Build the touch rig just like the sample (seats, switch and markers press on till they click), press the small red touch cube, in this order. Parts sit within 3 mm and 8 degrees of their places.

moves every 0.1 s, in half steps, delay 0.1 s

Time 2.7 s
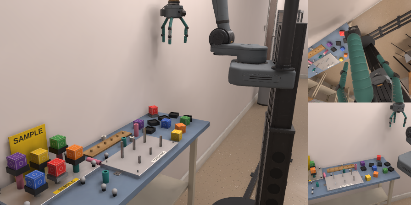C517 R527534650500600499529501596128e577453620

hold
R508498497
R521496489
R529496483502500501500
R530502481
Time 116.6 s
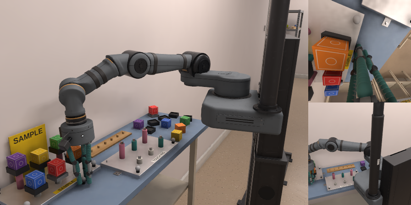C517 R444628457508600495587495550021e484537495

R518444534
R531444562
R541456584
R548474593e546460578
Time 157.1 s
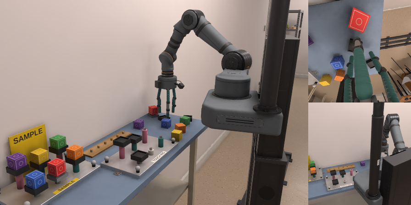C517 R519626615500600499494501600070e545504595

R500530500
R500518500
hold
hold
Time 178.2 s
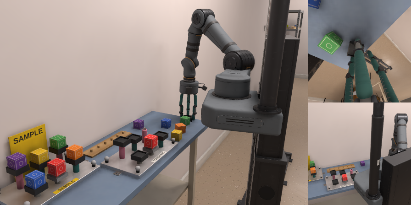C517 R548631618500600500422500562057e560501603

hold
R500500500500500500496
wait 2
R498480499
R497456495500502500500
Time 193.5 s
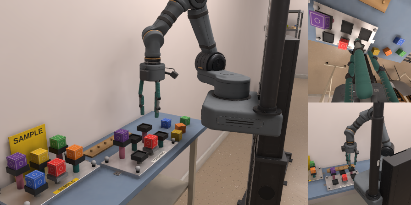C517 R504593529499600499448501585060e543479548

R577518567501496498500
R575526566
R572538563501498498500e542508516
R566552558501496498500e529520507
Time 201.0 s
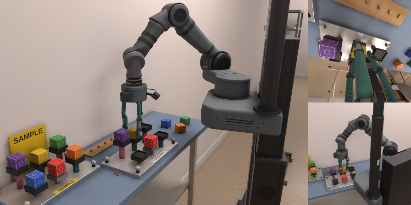C517 R482612517500600499451501587058e521498537

hold
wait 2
R500480500
R502460504500500500503
R513444519
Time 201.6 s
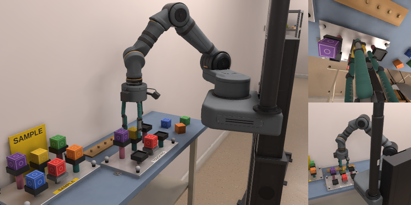C517 R482609517500600499451501587057e523495538

R529442536500502500500
R546460559
R560484574501502498500
R563496580500504497500
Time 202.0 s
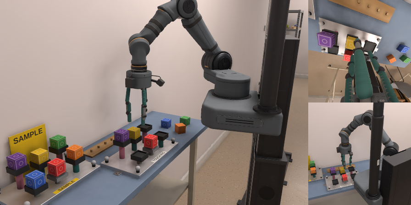C517 R491599529499600499452501588060e534487546

R562500581500504497500
R562500581501504498500
R563500580501504498500
R565500581501504498500e559492533
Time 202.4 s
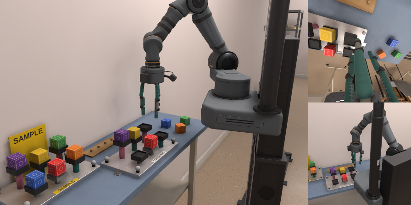C517 R503599545499600499455501589060e546483555

R563500582501504498500
R565500581501504498500
R562500581501504498500
R559502581501506498500
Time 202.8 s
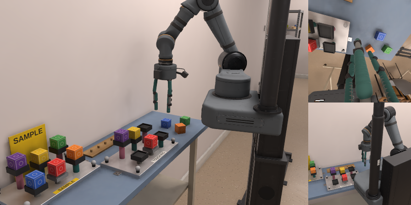C517 R518599565499600499457501590060e558481563

R562502581
R563506582501504498500
R563514580501504498500
R560524577501504498500
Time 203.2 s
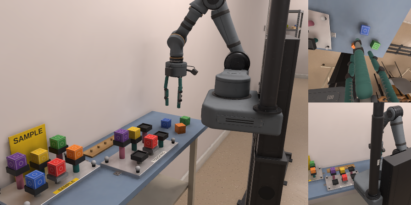C517 R532600583499600498460502592060e567481570

R557534574
R548552564503504500500
R536566550e474528554
R520560528
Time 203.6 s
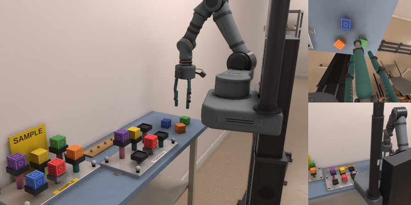C517 R543611597499600498463501593060e566486581

R504546511
R500526500
R500510500
R500504500
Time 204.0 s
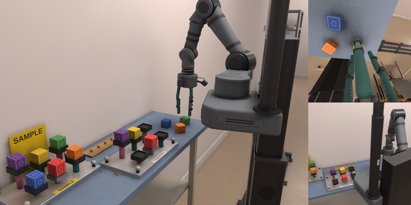C517 R543618598500600499463501593060e562489585

hold
hold
hold
R500510500
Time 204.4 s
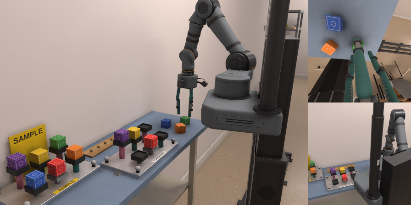C517 R543618598500600499463501593061e561490585

R499524502
R499536502
R500540500500500500493
R500534500
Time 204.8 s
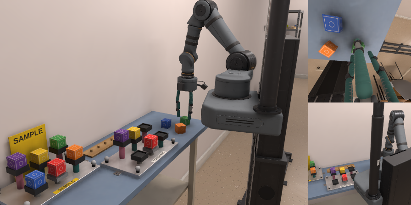C517 R543624598500600499463501593060e557495588

R500522500
R500510500
hold
hold
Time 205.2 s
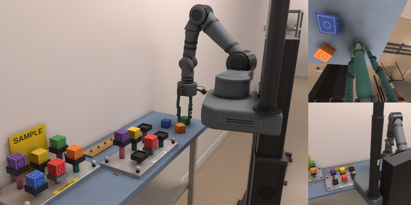C517 R543628598500600499463501593054e555497589

R500500500500500500491
hold
hold
hold
hold
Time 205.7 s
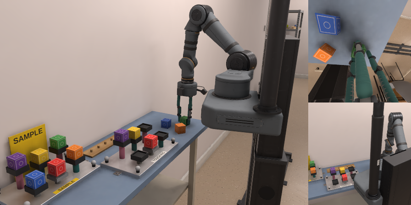C517 R543628598500600499463501593047e555497589

R500500500500500500496
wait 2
R498480499
R497458497
R489436485500498497500
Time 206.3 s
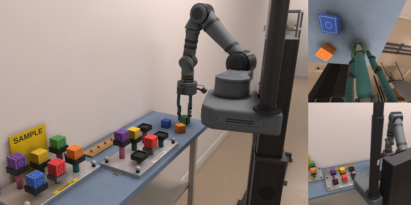C517 R543622598500600499463500593047e558493587

R480422472
R463424457501496496500
R452434442
R445450433498496496500
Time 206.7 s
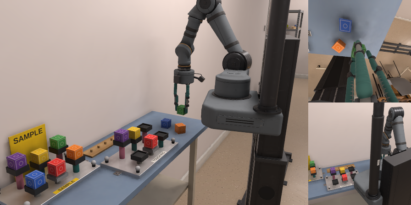C517 R534606587502600501460500592047e561483575

R440462426498494496500
R436472422498494496500
R434480421500494497500
R434486421498494499500
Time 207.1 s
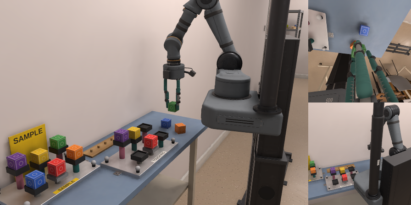C517 R523601573505600501457501590047e555480566

R436490422498496499500
R435494419498496499500e451510468
R435496419498496499500e448516462
R435498419498496499500e444516464
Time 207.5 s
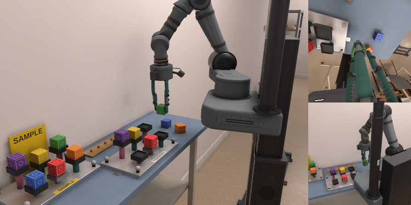C517 R507599553507600501454502589047e544482558

R436500422498496499500e442516463
R436500425498496499500
R440502429498496499500
R459512450
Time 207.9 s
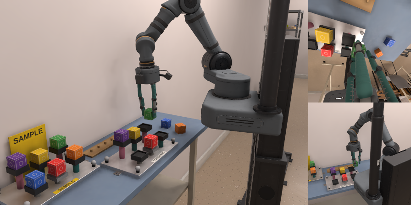C517 R494599537509600501451503587047e531486549

R479520476
R492516493
R500508500
hold
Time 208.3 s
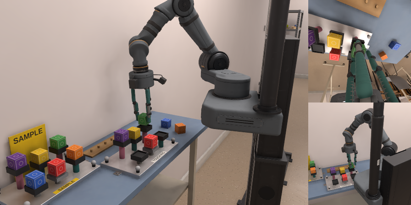C517 R493602535508600501451503587047e527488547

hold
R500500500
hold
R500500500500500500490
R500506500
R498512499
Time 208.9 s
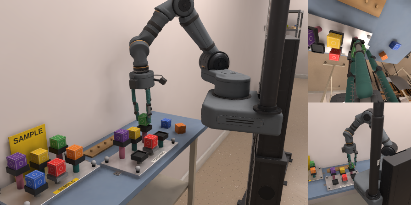C517 R493603535508600501451503587047e527488547

R500510500
R498506499
R496504499
R493502499500500503500
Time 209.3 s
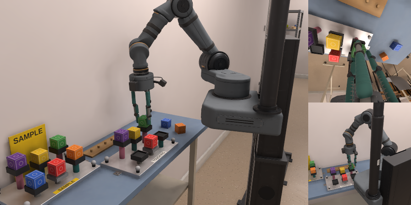C517 R492605535508600501451503587046e525489546

R497504500499500507500
R500506500498500511500
R502506501496502510500
R502508501496500507500
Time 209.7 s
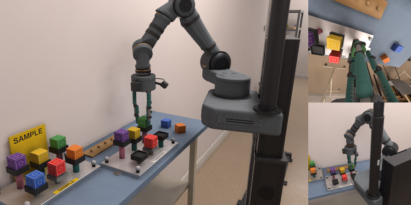C517 R492606535501600499451501587046e529488547

hold
hold
hold
R500502500500502500511
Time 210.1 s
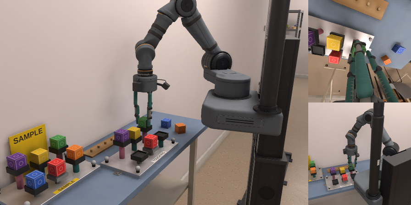C517 R492606535500600499451501587046e529488547

hold
hold
hold
hold
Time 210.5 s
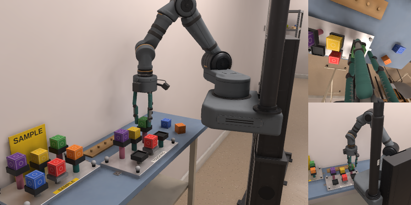C517 R492607535500600499452501587057e529488547

hold
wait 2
R500478500
R502456504500498500503
R511442523500494500500
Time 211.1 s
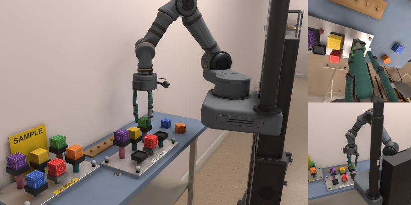C517 R492602535500600499451501587058e532486549

R524440545501488498500
R539462571501484498500
R548488590501478498500
R551504596500474500500
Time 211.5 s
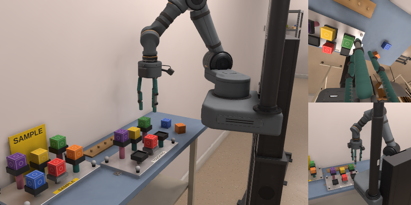C517 R500593549500600499441501581060e544481557

R551508596500474500500
R550514595501472498500
R550522592501472498500
R547536589503472500500
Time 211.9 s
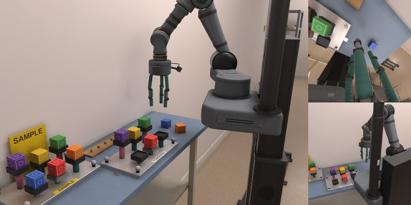C517 R510597570500600498425501567060e551480565

R545548585503474500500e504520541
R537566567503476500500e488532540
R526578549503480500500
R513570528503486500500
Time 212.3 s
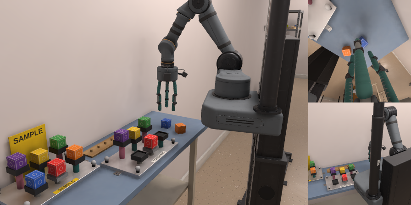C517 R519612586500600499414501551060e548487575

R504552511503492500500
R500528500
R500510497
R500502500500500500500
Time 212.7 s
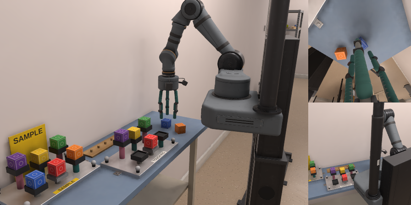C517 R519618586500600500413500549061e543491577

hold
hold
hold
R498510499
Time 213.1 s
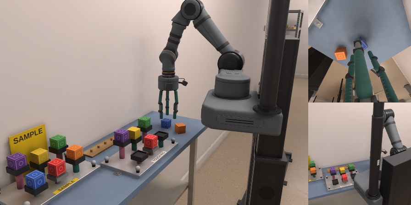C517 R519618586500600499413501549061e543491577

R498524499
R499536502
R499542502499500502493
R500534500
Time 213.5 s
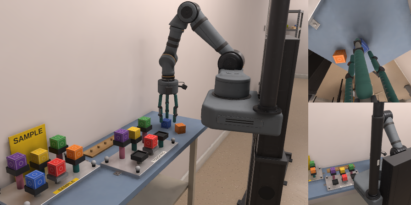C517 R519626586500600499413501549056e539496579

R500522500502500501500
R500510500
hold
hold
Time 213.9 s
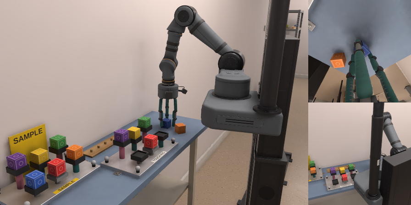C517 R519628587500600500413500549053e537498580

R500500500500500500491
hold
R500500500
hold
hold
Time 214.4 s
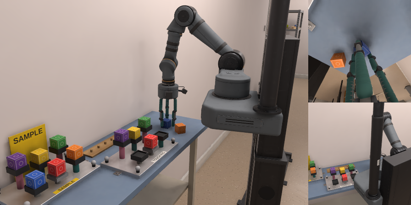C517 R519628587500600500413500549047e537498580

hold
R501480498
R500456497
R496430486
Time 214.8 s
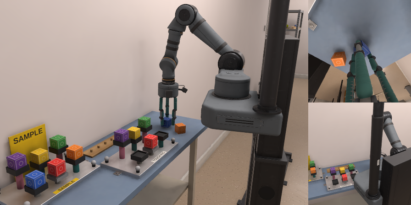C517 R519622586500600500413500549047e540495579

R493416475500500497500
R487414457
R481422440500500497500
R478434425
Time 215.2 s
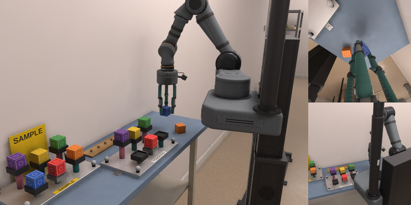C517 R516603575501600500413500549047e549483569

R473446415500500497500
R472458408500502497500
R470466404500502497500
R470474401498500496500
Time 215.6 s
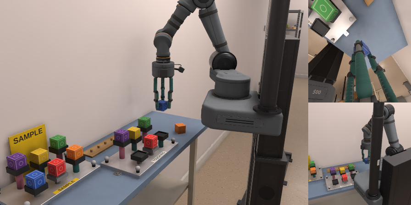C517 R511595558502600501413501550047e550479560

R470480401
R468486400500500497500e473508461
R469490398
R472492398498500499500
